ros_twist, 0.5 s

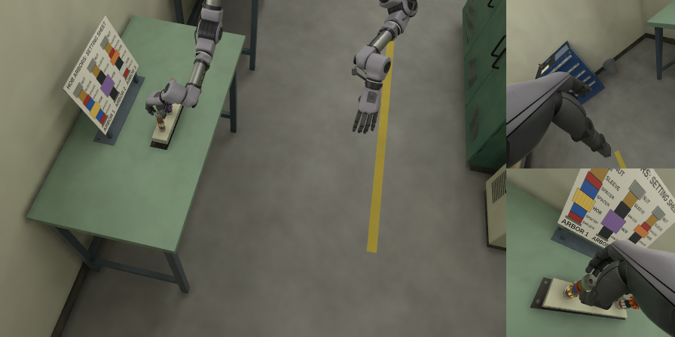R 500 -393 163, 0 0 -100, -26 -97 0, 37, tips 14 21 124, 23 72 125, 5 73 125, -11 40 64, -27 38 58. L 408 432 305, 0 0 -100, -100 0 0, 96, tips 15 12 123, 26 -105 124, 5 -106 125, -16 -106 122, -40 -102 103. Base. Camera 1511 223 1677, -49 -9 -87, -23 97 3

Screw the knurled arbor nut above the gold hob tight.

right_twist: {linear: {x: 0.001, y: 0.001, z: -0.001}, angular: {x: 0.00, y: 0.00, z: 2.20}}
right_gripper: {position: 0.037}
right_thumb: {thumb_x: 0.000, thumb_y: 0.000, thumb_z: 0.000}
right_index: {index_x: 0.000, index_y: 0.000, index_z: 0.000}
right_middle: {middle_x: 0.000, middle_y: 0.000, middle_z: 0.000}
right_ring: {ring_x: 0.000, ring_y: 0.000, ring_z: 0.002}
right_little: {little_x: 0.000, little_y: -0.001, little_z: 0.002}
left_twist: {linear: {x: 0.000, y: 0.000, z: 0.000}, angular: {x: 0.00, y: 0.00, z: 0.00}}
left_gripper: {position: 0.096}
left_thumb: {thumb_x: 0.000, thumb_y: 0.000, thumb_z: 0.000}
left_index: {index_x: 0.000, index_y: 0.000, index_z: 0.000}
left_middle: {middle_x: 0.000, middle_y: 0.000, middle_z: 0.000}
left_ring: {ring_x: 0.000, ring_y: 0.000, ring_z: 0.000}
left_little: {little_x: 0.000, little_y: 0.000, little_z: 0.000}
cmd_vel: {linear: {x: 0.000, y: 0.000}, angular: {z: 0.000}}
